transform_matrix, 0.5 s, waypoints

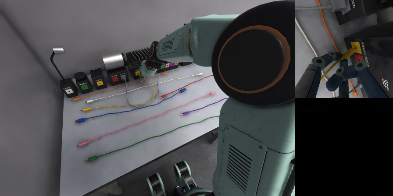R 608 12 47, 56 13 -82, 62 -72 32, 8, tips 0 -12 147, -18 -10 95, -3 2 144. Base. Camera 90 181 466, 62 -24 -75, -37 -93 0
matrix: 0.544 0.622 0.564 0.608 0.688 -0.715 0.125 0.012 0.481 0.320 -0.816 0.047; gripper: 0.008; thumb: 0.000 -0.012 0.147; index: -0.018 -0.010 0.095; middle: -0.003 0.002 0.144
base: 0.000 0.000 0.000

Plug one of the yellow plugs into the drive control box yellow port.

matrix: 0.661 0.490 0.569 0.608 0.583 -0.812 0.023 0.017 0.473 0.316 -0.822 0.047; gripper: 0.009; thumb: 0.000 -0.011 0.147; index: -0.018 -0.010 0.096
base: -0.001 0.000 0.000
